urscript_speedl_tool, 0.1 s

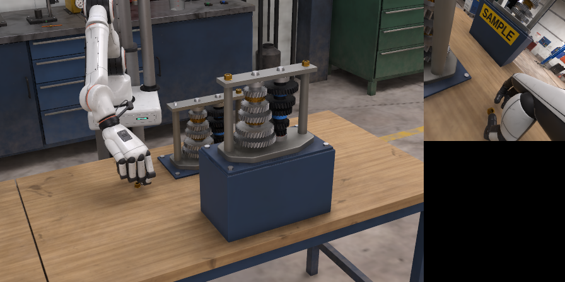R -256 860 1534, 0 100 0, 73 0 -68, 16, tips 24 40 155, 24 93 156, 9 62 105, -14 57 94, -31 56 84. Base. Camera 1676, -1 43 91, 100 2 0

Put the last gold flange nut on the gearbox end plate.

speedl(in_tool([-0.002, -0.001, 0.040, 0.00, 0.00, 0.00]), a=5)
rq_move(225)
set_thumb([0.000, 0.000, 0.000])
set_index([0.000, 0.000, 0.000])
set_middle([0.000, 0.000, 0.000])
set_ring([0.000, 0.000, 0.000])
set_little([0.000, 0.000, 0.000])
set_base([0.000, 0.000, 0.00])
